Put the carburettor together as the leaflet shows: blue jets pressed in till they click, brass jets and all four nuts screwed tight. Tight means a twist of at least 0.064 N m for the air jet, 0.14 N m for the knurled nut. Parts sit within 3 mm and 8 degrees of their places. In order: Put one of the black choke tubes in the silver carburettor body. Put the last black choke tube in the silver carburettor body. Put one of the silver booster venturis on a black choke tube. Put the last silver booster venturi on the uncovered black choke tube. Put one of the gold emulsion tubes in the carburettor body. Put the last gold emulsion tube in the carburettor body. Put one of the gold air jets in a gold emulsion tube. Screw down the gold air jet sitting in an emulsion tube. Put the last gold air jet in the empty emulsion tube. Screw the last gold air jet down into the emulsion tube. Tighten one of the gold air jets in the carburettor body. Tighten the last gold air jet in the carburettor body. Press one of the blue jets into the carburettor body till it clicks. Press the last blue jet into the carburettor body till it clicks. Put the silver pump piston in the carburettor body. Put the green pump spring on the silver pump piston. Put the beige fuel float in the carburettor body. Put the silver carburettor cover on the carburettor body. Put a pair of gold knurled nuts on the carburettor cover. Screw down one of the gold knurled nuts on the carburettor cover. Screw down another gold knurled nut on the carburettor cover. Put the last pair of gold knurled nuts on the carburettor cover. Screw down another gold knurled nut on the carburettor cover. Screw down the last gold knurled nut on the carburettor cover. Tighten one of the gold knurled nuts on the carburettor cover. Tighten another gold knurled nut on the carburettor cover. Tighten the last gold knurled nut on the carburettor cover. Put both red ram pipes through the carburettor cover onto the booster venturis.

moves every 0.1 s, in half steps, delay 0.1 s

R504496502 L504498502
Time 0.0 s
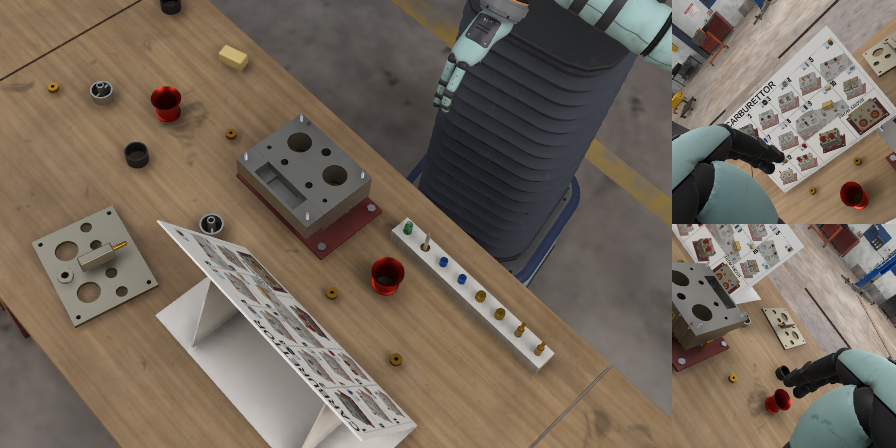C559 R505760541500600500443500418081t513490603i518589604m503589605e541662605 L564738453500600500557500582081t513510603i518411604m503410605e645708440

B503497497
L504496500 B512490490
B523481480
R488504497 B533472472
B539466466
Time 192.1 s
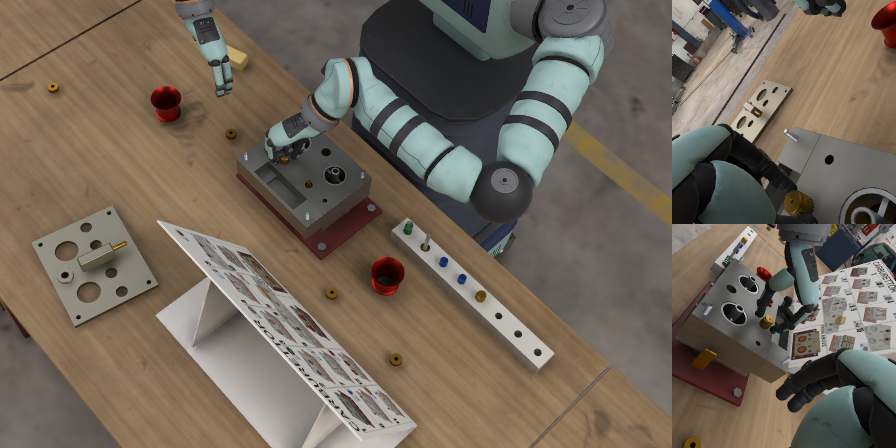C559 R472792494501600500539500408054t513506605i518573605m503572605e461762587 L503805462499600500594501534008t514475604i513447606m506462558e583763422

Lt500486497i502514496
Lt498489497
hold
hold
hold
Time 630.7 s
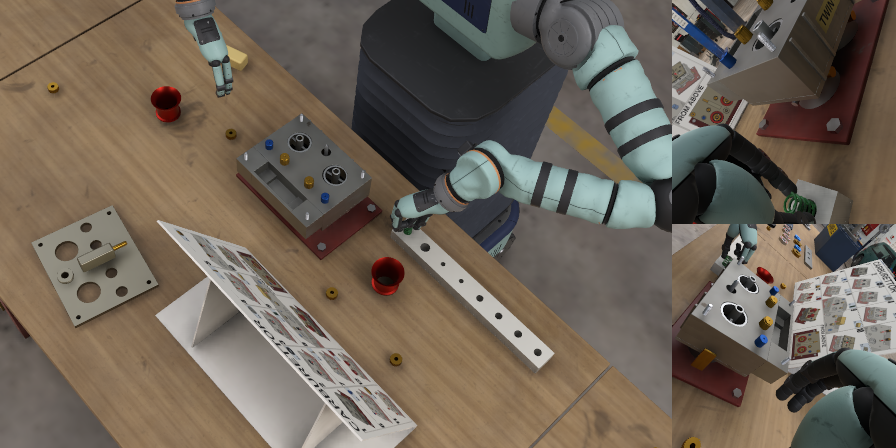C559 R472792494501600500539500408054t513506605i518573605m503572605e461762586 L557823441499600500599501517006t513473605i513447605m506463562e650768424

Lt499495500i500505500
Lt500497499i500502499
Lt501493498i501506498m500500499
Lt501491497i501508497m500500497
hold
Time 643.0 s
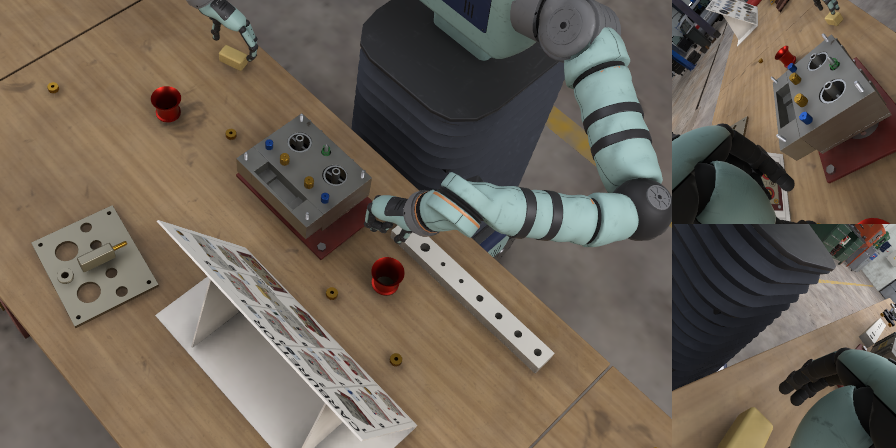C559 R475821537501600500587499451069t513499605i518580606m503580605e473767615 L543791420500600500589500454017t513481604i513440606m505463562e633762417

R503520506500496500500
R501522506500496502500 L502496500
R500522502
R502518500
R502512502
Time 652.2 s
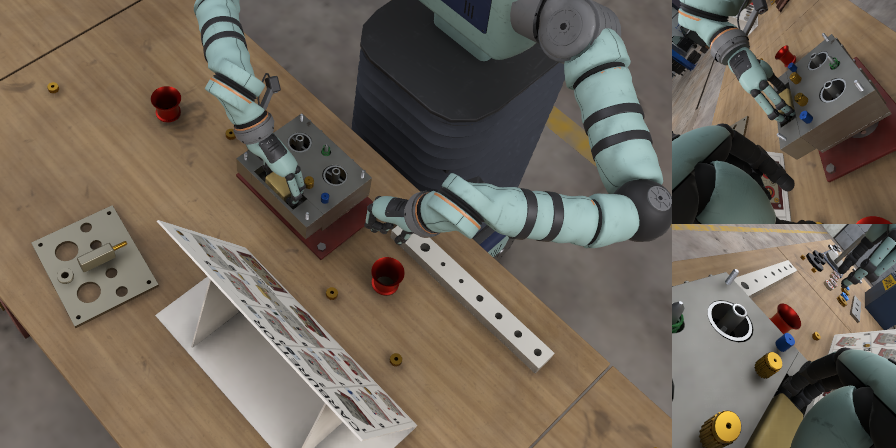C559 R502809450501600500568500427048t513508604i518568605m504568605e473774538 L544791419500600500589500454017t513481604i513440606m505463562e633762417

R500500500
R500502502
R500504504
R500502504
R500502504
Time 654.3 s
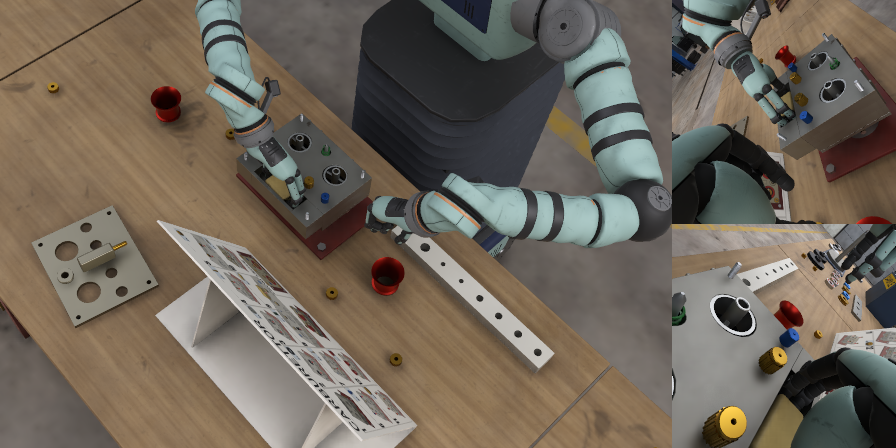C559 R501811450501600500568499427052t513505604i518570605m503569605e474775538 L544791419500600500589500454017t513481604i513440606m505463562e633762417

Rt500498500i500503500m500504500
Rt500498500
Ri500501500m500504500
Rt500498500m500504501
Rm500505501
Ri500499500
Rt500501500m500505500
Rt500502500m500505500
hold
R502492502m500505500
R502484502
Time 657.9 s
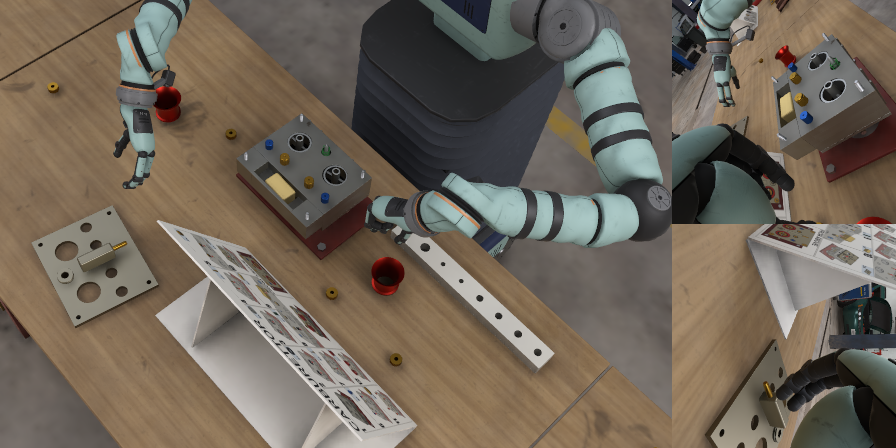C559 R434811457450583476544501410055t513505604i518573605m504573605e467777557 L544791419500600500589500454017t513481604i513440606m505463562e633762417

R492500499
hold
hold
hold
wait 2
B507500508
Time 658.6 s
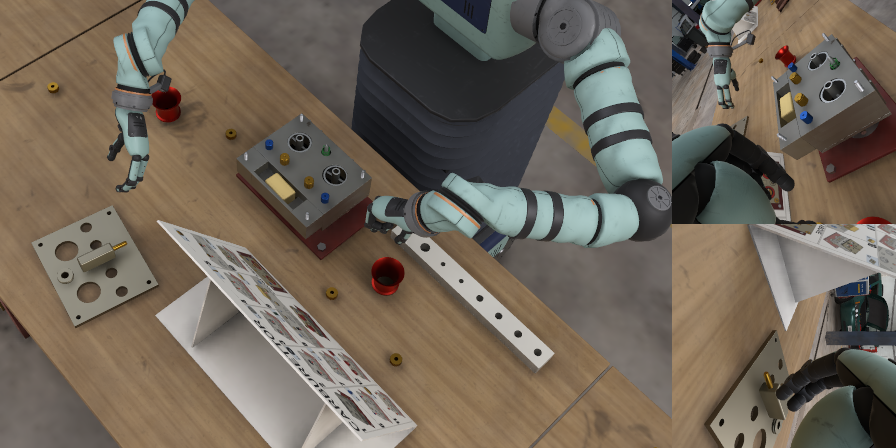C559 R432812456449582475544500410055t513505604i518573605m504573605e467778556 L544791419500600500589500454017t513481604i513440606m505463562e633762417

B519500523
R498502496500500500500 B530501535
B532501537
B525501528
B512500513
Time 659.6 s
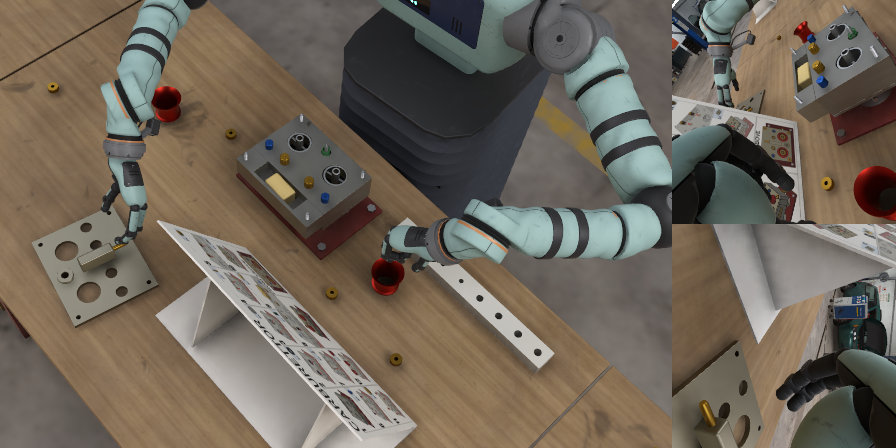C559 R434811430451582469554500416055t513505604i518573605m504573605e457778533 L549791406500600500594500465017t513481604i513440606m505463562e638762413

hold
hold
hold
hold
R496506498t500504500i500496500m500497500
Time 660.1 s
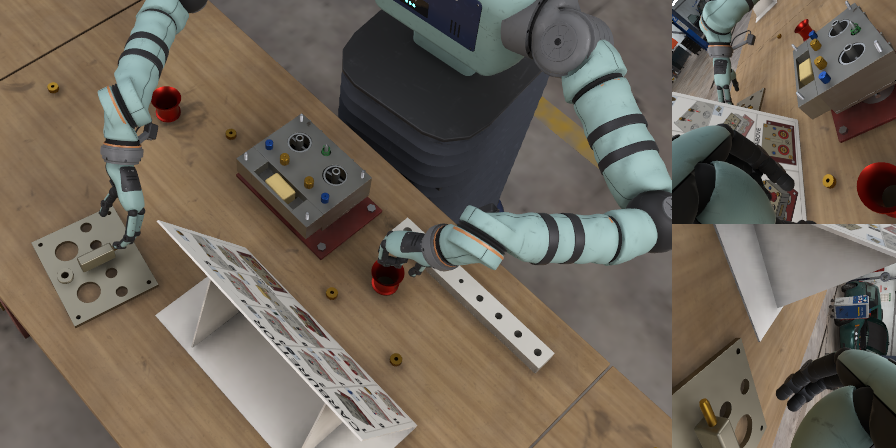C559 R434811429451582469554500416055t513505604i518573605m504573605e457778533 L549791405500600500594500465017t513481604i513440606m505463562e638762413

R491514493t500505500i500494500m500495500
R485524488t500505500m500495500
R480532486t500505500i500495500m500495500
R481532488t500505500m500495500
R483528490t499500500i500499500m500499500
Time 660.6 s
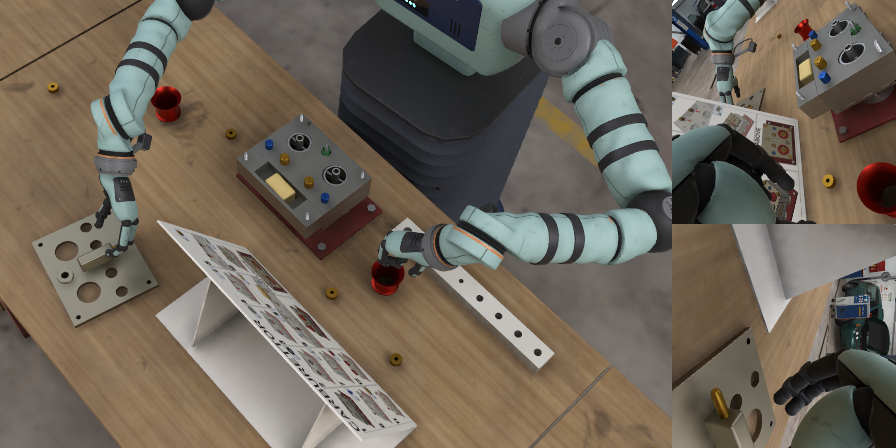C559 R429818426452582469554500416043t513511604i518566605m504567605e460779527 L548791405500600500594500465017t513481604i513440606m505463562e638762413

R485524491t500504500i500497500m500498500
R485520495t500501500i500499500
R486516497t500503500i500498500
R492512497t500507499i500496499m500497499
R496508498t500501500i500501500m500499500
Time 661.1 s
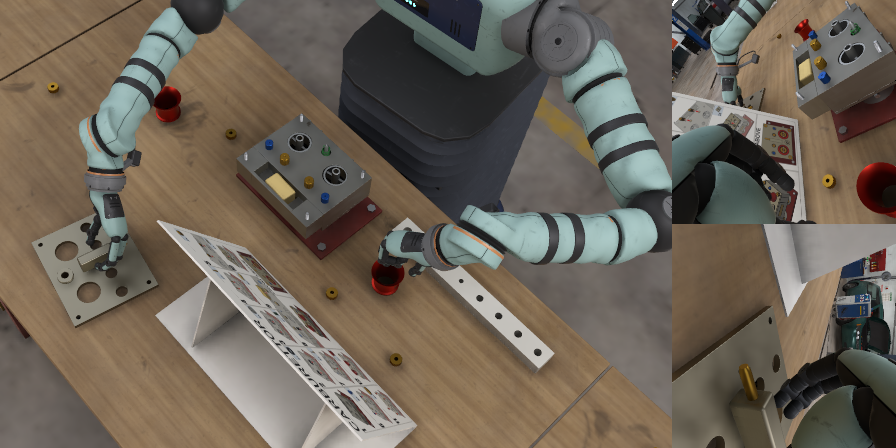C559 R425825424452582469554500416037t513514604i518564605m504565605e464779521 L548791405500600500594500465017t513481604i513440606m505463562e638762413

R498504498t500499500i500501500
hold
hold
hold
hold
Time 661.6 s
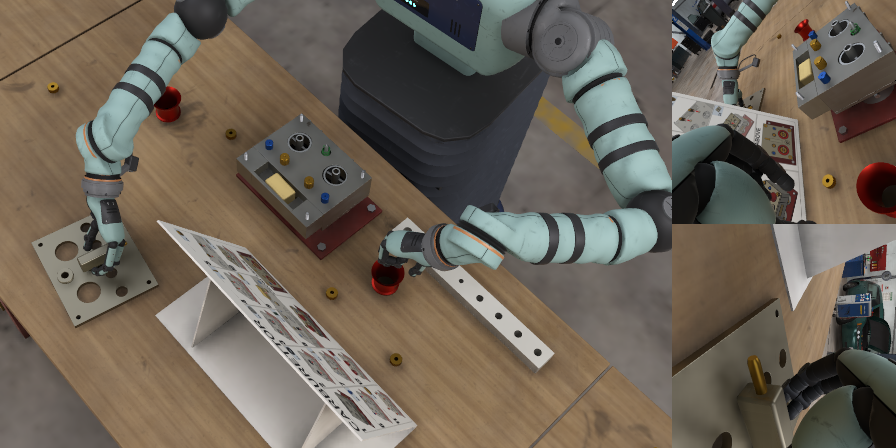C559 R424827423452582469554500416036t513515604i518564605m504564605e465779520 L548791405500600500594500465017t513481604i513440606m505463562e638762413

R502496504
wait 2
R502494504t500505500i500496500m500495500
R504494504
Ri500496500m500495500
Rt500504500i500496500m500495500
R502496504t500504500i500496500m500495500
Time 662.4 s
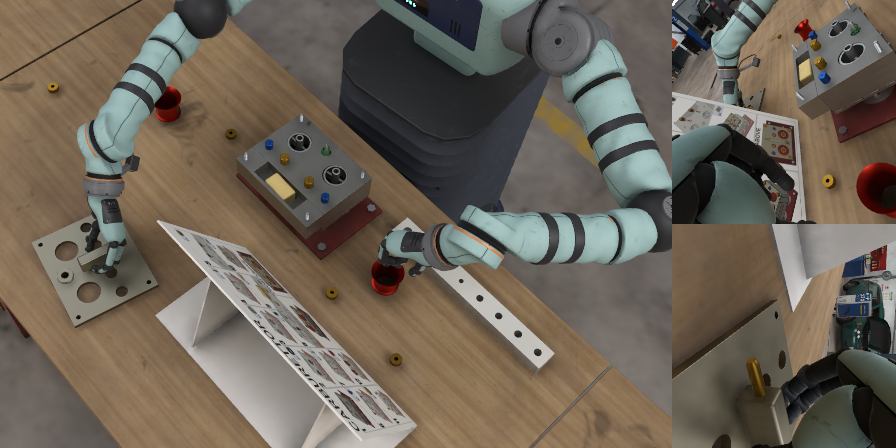C559 R425826423452582469554500416026t513520604i518559605m504558605e465779520 L548791405500600500594500465017t513481604i513440606m505463562e638762413

Ri500496500m500495500
Rt500504500i500496500m500495500
Rt500504500i500496500m500495500
Rt500504500i500496500m500495500
Rt500499500i500496500m500500499
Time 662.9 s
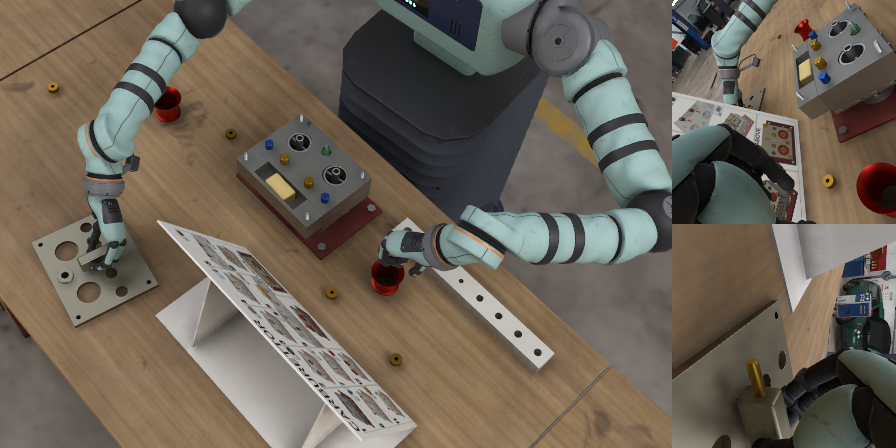C559 R425826423452582469554500416016t513524605i518553605m504552606e465779520 L548791405500600500594500465017t513481604i513440606m505463562e638762413

Ri500496500m500500499
Rt500505499i500498500m500497499
Rt501516496i499492497m500493498
Rt502525491i499486494m500490497
Rt503527489i499484493m500489496
Rm500489495
Ri500484493m501489495
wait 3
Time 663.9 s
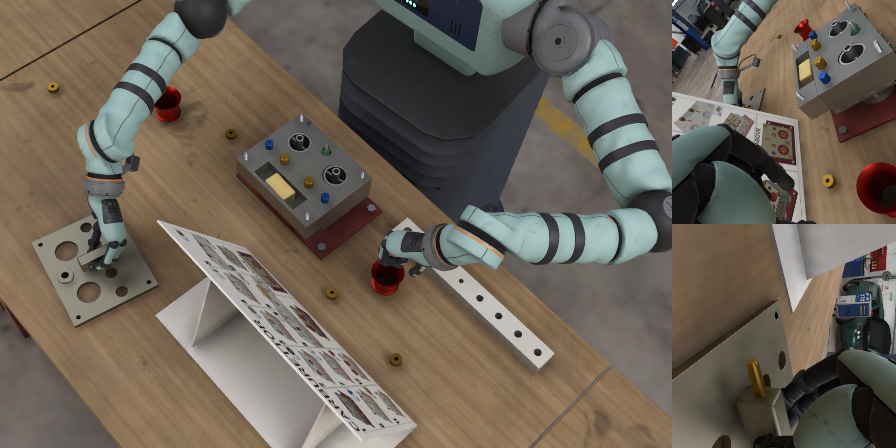C559 R425826423452582469554500416012t513526604i519550605m504551606e465779520 L548791405500600500594500465017t513481604i513440606m505463562e638762413

R501492506
R501488506
R501482506
R501474506
R503474506
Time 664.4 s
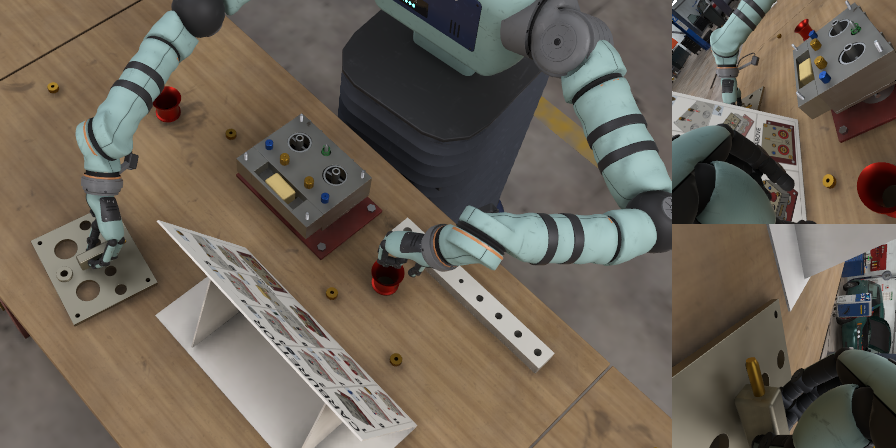C559 R424824423452582469554500416012t514526604i520550605m504551606e463779521 L548791405500600500594500465017t513481604i513440606m505463562e638762413

R505474506
R505480506
hold
R502492504
hold
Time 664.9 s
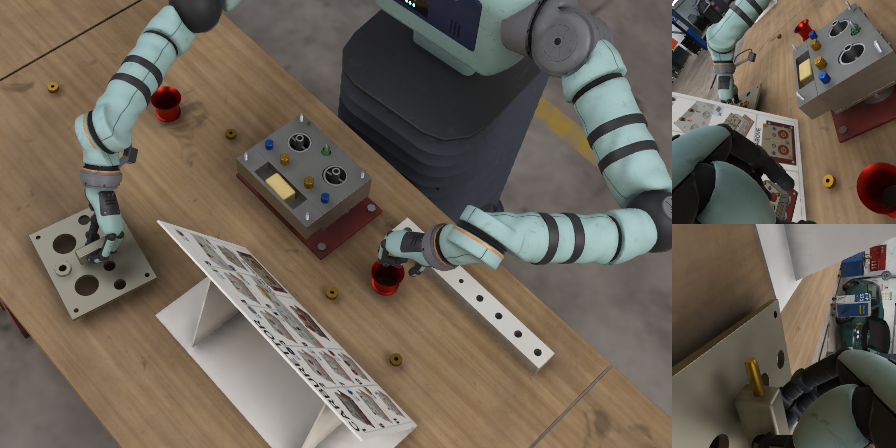C559 R424822424452582469554500416012t514526604i520550605m504551606e462778522 L548791405500600500594500465017t513481604i513440606m505463562e638762413

hold
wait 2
R505492508500498500500
R507492511500494500500
R510492519500490500500
R511494527500486500500
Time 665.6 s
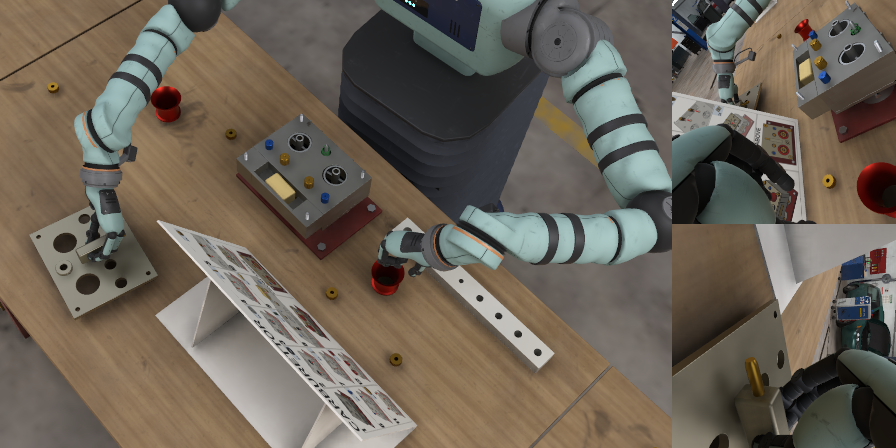C559 R425821425453582468557500417012t514526604i520550605m504551606e461779525 L548791405500600500594500465017t513481604i513440606m505463562e638762413

R509492531500482500500
R509492531498480500500
R509492533500480500500
R509492531500478500500
R509494531500478500500
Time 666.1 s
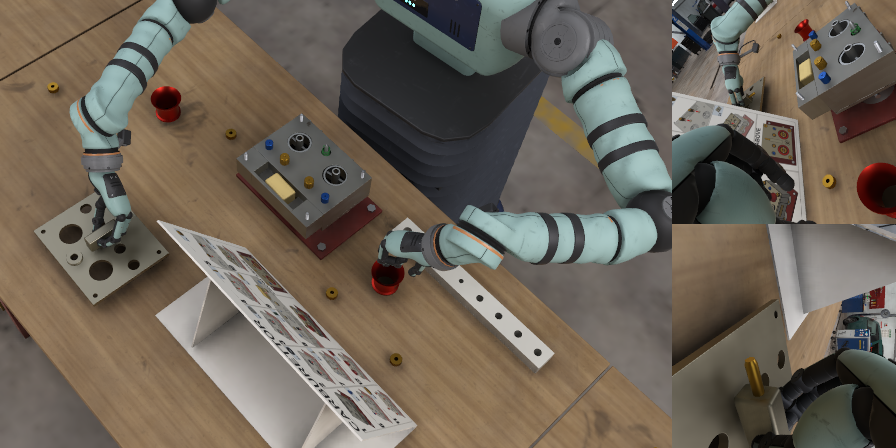C559 R428821432459582460570500429012t514526604i520550605m504551606e459781532 L548791405500600500594500465017t513481604i513440606m505463562e638762413

R511494531500480500500t501526489m500488495
R511494533500480500500
R507492533500480498500
R507494533500480498500
R507494531500478500500
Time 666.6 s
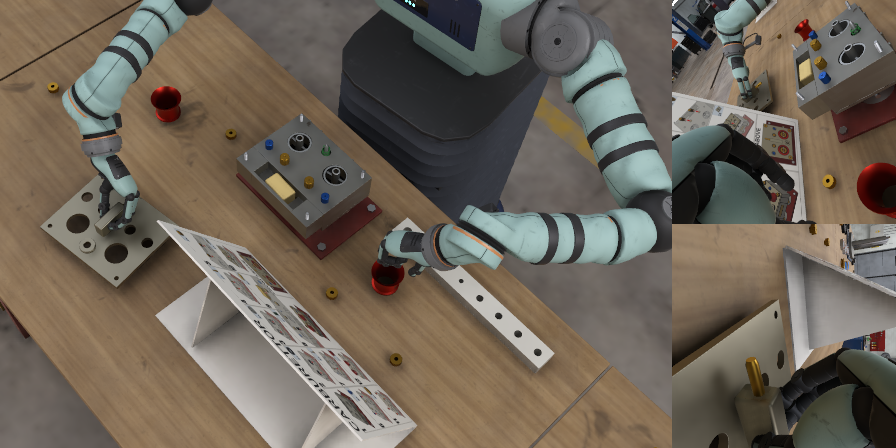C559 R430821440468582453582500443012t514526605i520550605m504550606e458783538 L548791405500600500594500465017t513481604i513440606m505463562e638762413

R507494531500478500500
R509494533500480500500
R511494533500480500500
R511492533500480500500
R511494533500480500500
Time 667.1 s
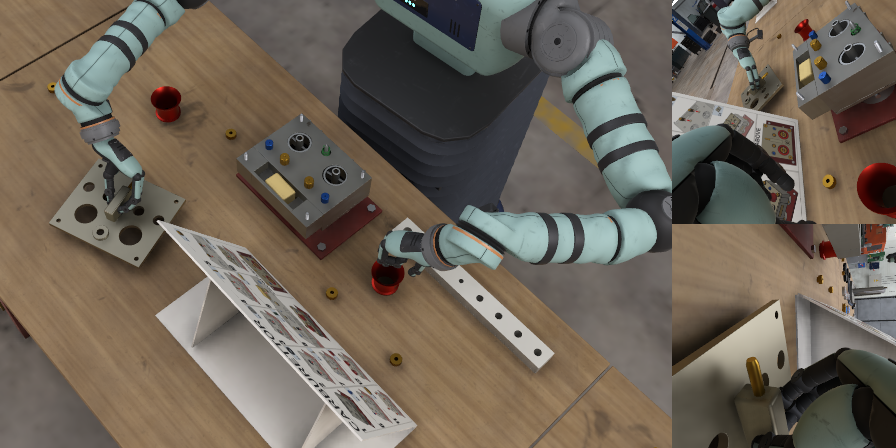C559 R433821448477582447592500461012t514526605i520550605m504550606e457783542 L548791405500600500594500465017t513481604i513440606m505463562e638762413

R509494531500480500500
R509494531500478500500
R509492531502478500500
R511494531502480500500i497485494m500488494
R511496533500480500500
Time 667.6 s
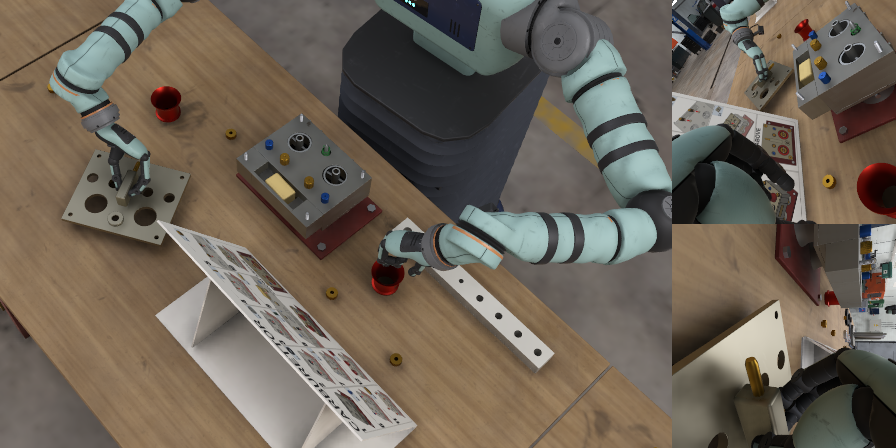C559 R435821456488582444598500480012t514526605i520550605m504550606e456783545 L548791405500600500594500465017t513481604i513440606m505463562e638762413

R509496531500480500500
R507492529500482500500
R507492525500484500500
R506494519500486500500
R505498514500490500500
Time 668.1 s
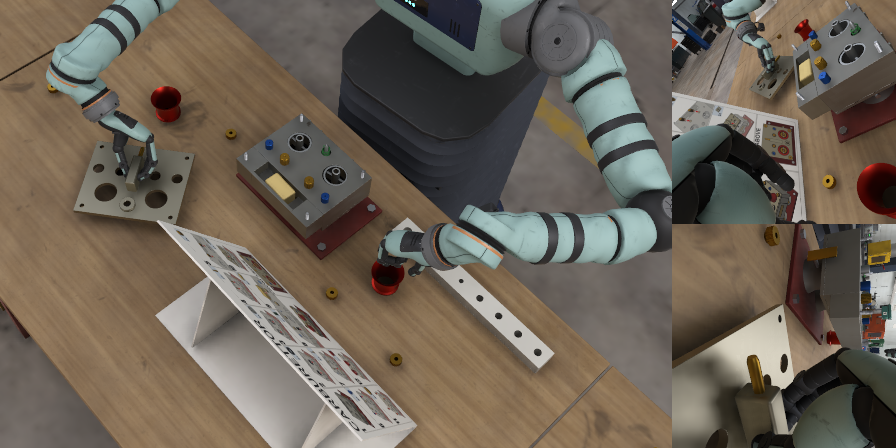C559 R438821463498582442600500496012t514526604i518551605m504550606e455782548 L548791405500600500594500465017t513481604i513440606m505463562e638762413

R505500510500494500500
R505506508
R505508506
R504506504
R504502504
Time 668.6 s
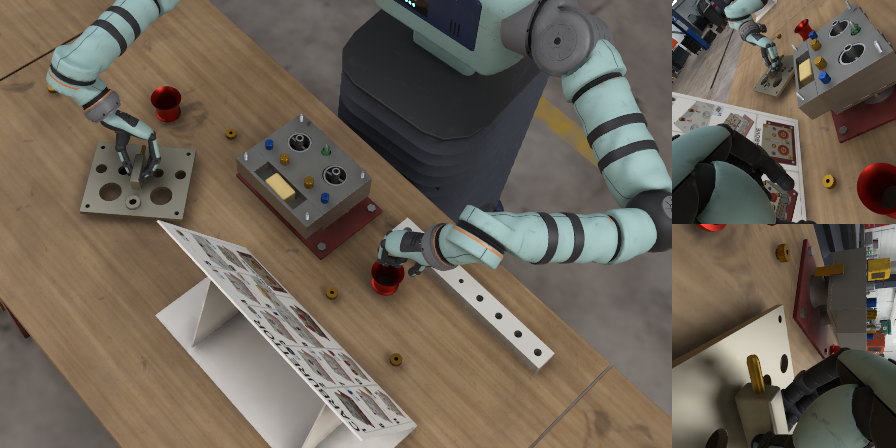C559 R439824465500582442600500500012t514526604i518551605m504550606e456784548 L548791405500600500594500465017t513481604i513440606m505463562e638762413

hold
R502496502t499526489i499485494m500488493
hold
hold
R502492504
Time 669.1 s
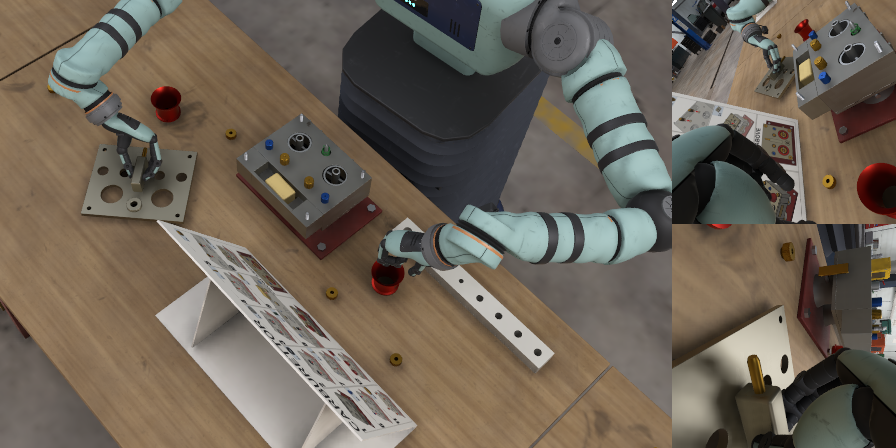C559 R439825464500582442600500500012t514526604i517551605m504550605e456784548 L548791405500600500594500465017t513481604i513440606m505463562e638762413

hold
R502494502
R502496502
R502498502
R502498504
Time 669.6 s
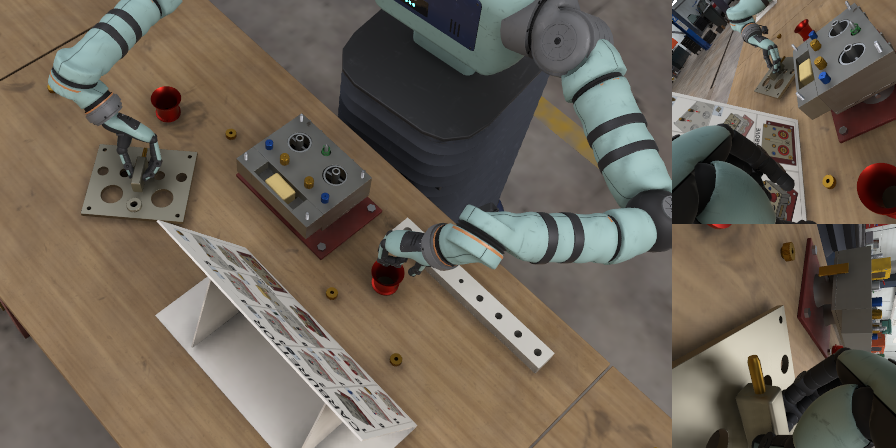C559 R439825464500582442600500500012t514526604i517551605m504550605e456784548 L548791405500600500594500465017t513481604i513440606m505463562e638762413

R502498504
R500500504
R500502504
R500502504
R502494502
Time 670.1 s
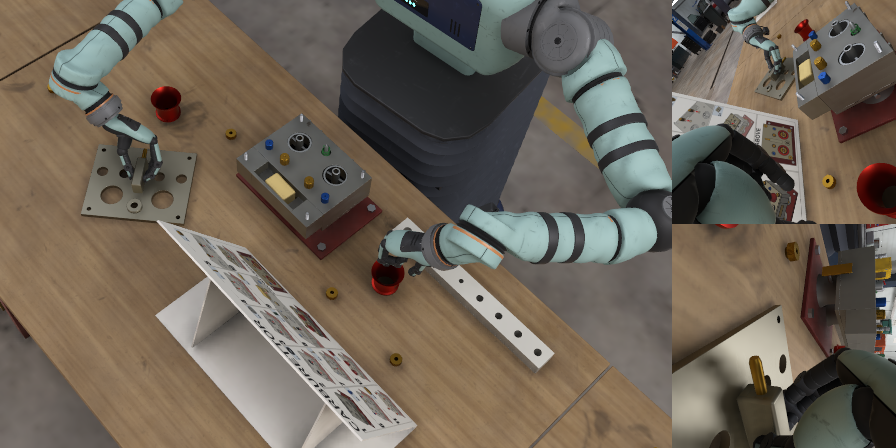C559 R439826465500582442600500500012t513526604i517551605m504550605e456785548 L548791405500600500594500465017t513481604i513440606m505463562e638762413

hold
hold
hold
hold
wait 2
R502496502
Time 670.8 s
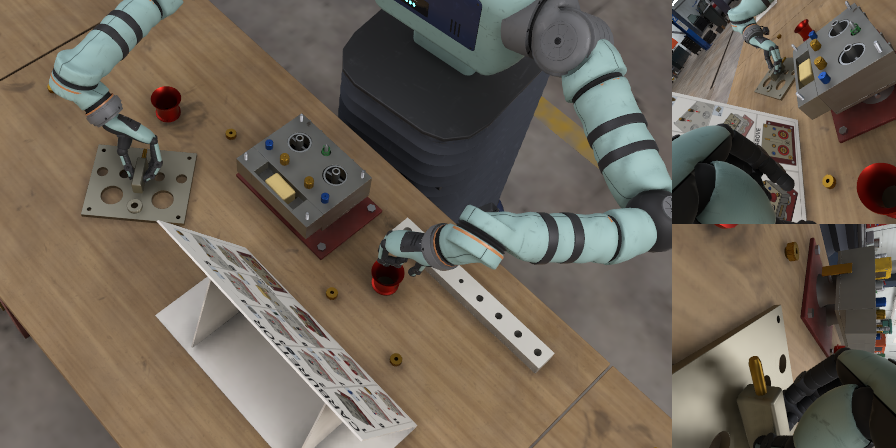C559 R439826465500582442600500500012t513526604i516551605m504550605e456785548 L548791405500600500594500465017t513481604i513440606m505463562e638762413

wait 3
R502498500t499514496i500493498m500493497
Rt499500500i500499500m500499500
Rt500499500i500501500m500501500
Rt500499500i500502500m500502500
Rt500499500i500502500m500502500
R500498502t500498500i500503500m500503500
Rt500492500i500508500m500509500
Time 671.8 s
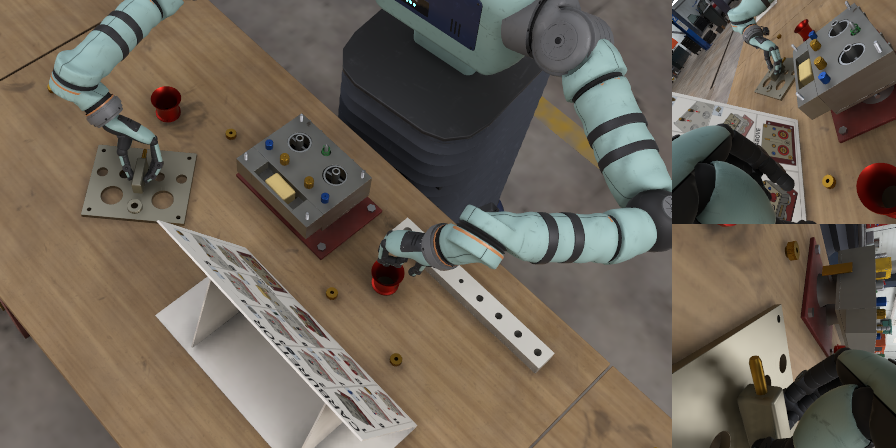C559 R439826464500582442600500500017t513523605i517554605m504553606e456785547 L548791405500600500594500465017t513481604i513440606m505463562e638762413

Rt500489500i501511500m500512500
Rt500491500
Rt500495500
Rt500499500
Ri500501500
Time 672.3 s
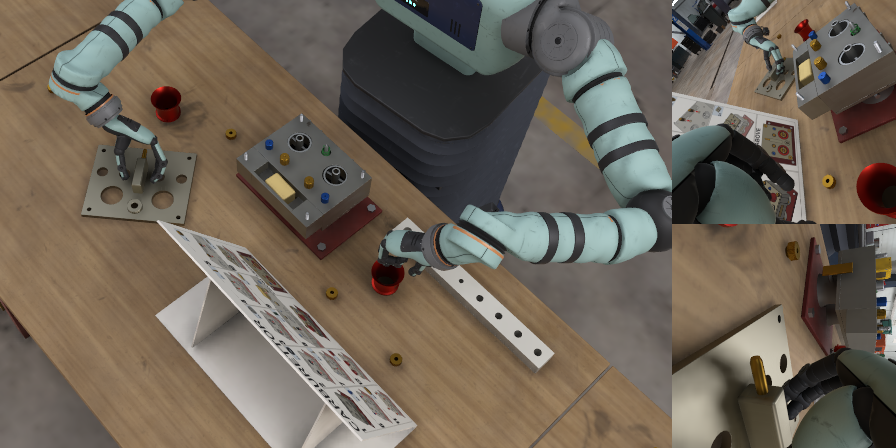C559 R439826464500582442600500500039t512513605i517565605m504565606e456785547 L548791405500600500594500465017t513481604i513440606m505463562e638762413

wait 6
R502488502
R500478502
R500468502
R500458502
R502460502502502500500
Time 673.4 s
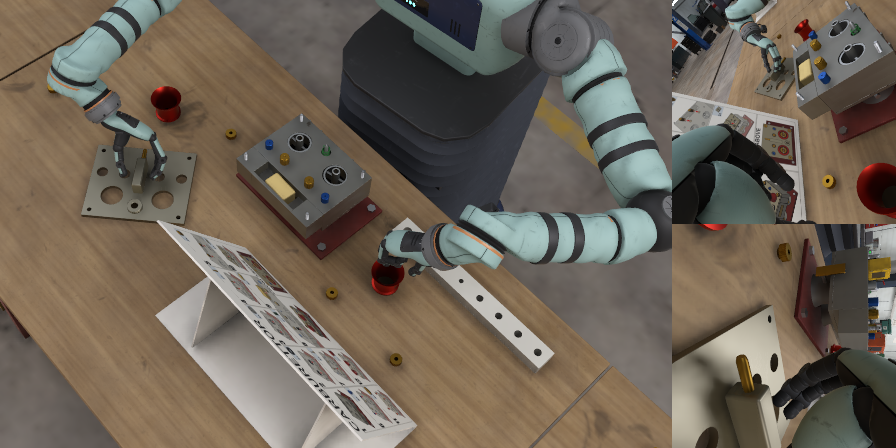C559 R438822464500582442600500500039t512513605i517565605m504565606e455782548 L548791405500600500594500465017t513481604i513440606m505463562e638762413

R504466502502506498500
R502478502504514496500
R500490500506522495500
R502494498505528493500
R502494500507532493500
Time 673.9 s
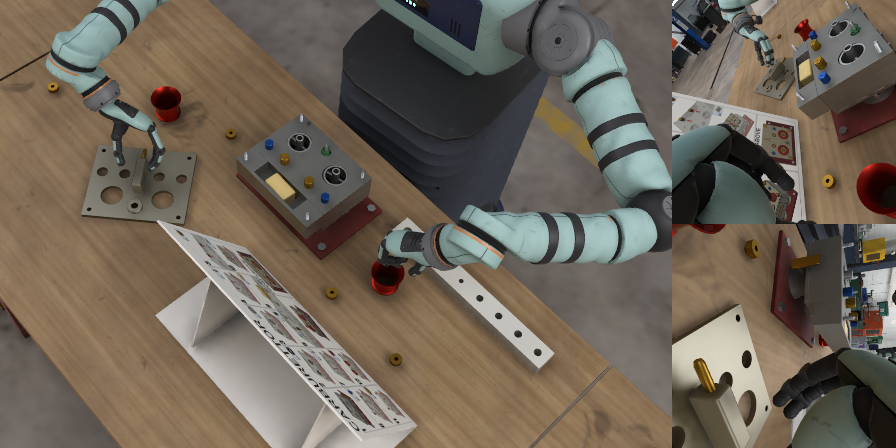C559 R438816464495584446599498487039t512513605i517565605m504565606e454781552 L548791405500600500594500465017t513481604i513440606m505463562e638762413

R502494500507534493500
R504494500507534491500
R504492500507534491500
R504494498509534493500
R504494498509534493500
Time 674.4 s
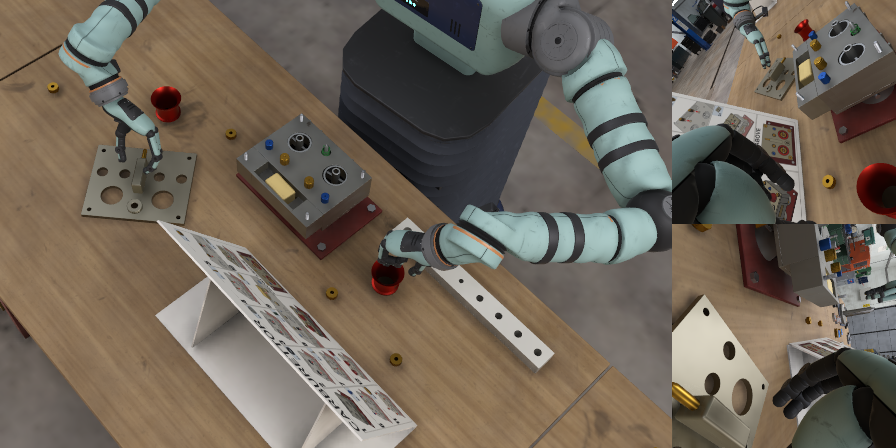C559 R438815464485589456589493455039t512513605i517565605m504565606e454782558 L548791405500600500594500465017t513481604i513440606m505463562e638762413

R502492500507534493500
R502492502507534491500
R504492502507534491500
R502492500507534493500
R500492498507534493500
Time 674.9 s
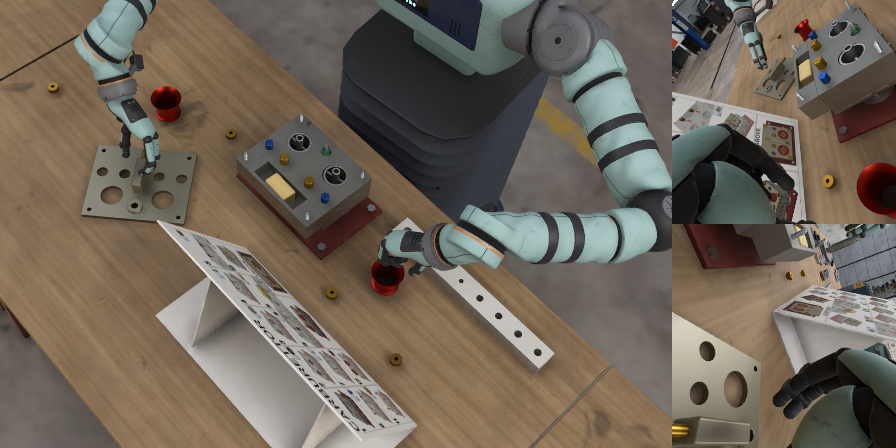C559 R438814464479593469569492428039t512513605i517565605m504565606e453779562 L548791405500600500594500465017t513481604i513440606m505463562e638762412

R500492498509534493500
R500490498509534493500
R500490498507534493500
R502492500507536493500
R504494498507536491500
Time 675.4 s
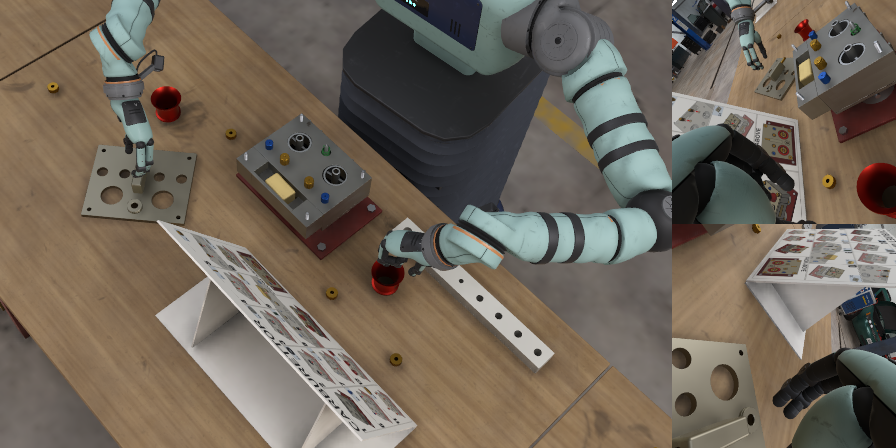C559 R438813464478596484541495409039t512513605i517565605m504565606e451776562 L548791405500600500594500465017t513481604i513440606m505463562e638762413

R502494498507534491500
R500494498509534493500
R500496498507534493500
R502496500503534494500
R502494502500536496500
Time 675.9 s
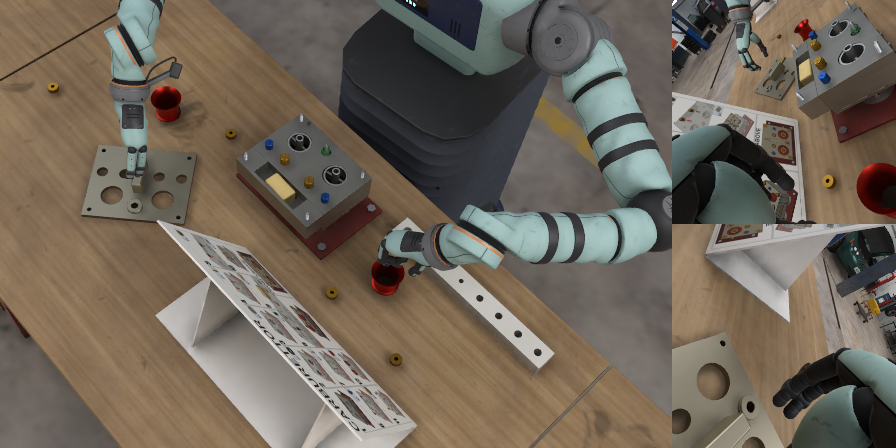C559 R438813463483598498509499400039t512513605i517565605m504565606e450773560 L548791405500600500594500465017t513481604i513440606m505463562e638762413

R502496502498536498500
R502496502498536496500
R502498502498536496500
R502498502496536498500
R500498502496536498500
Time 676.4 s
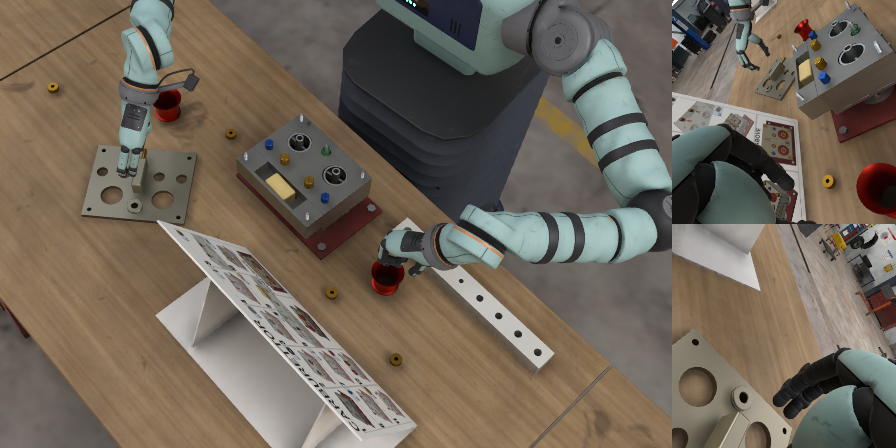C559 R438813464486599502474498403039t512513605i517565605m504565606e451774559 L548791405500600500594500465017t513481604i513440606m505463562e638762412

R500498502498536496500
R500498502498536496500
R502498500498536498500
R502498502498536498500
R500498502498536498500
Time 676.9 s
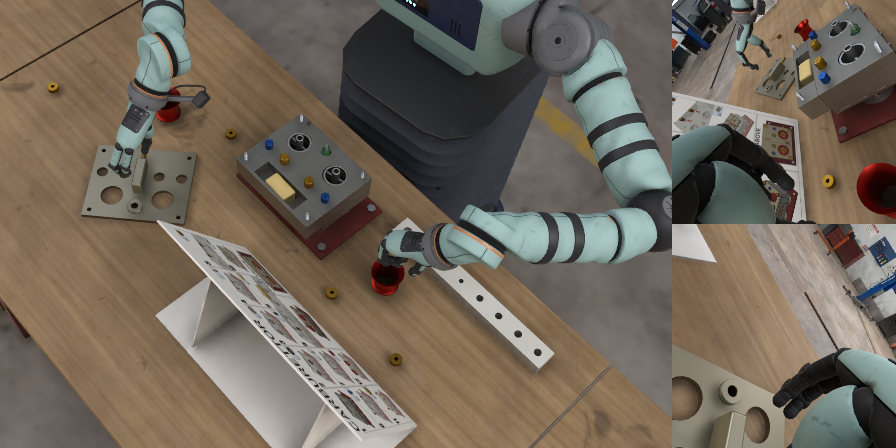C559 R438813464489599503443497418039t512513605i517565605m504565606e451777555 L548791405500600500594500465017t513481604i513440606m505463562e638762413

R500500500496536498500
R498500502496536496500
R500498502498536496500
R500498502498536498500
R500500502498536498500
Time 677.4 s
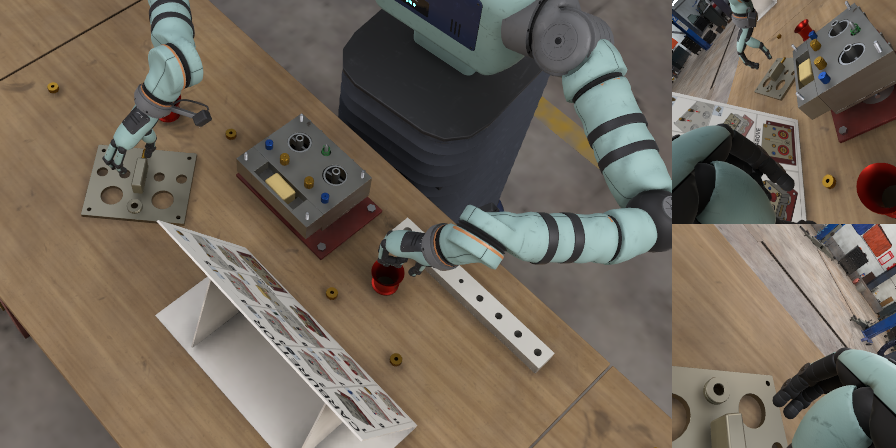C559 R438813464494600503418497442039t512513605i517565605m504565606e453779550 L548791405500600500594500465017t513481604i513440606m505463562e638762412

R500498502498536498500
R500498502498536498500e507502471
R502498502498534498500
R502498502498534498500
R502500500498536496500
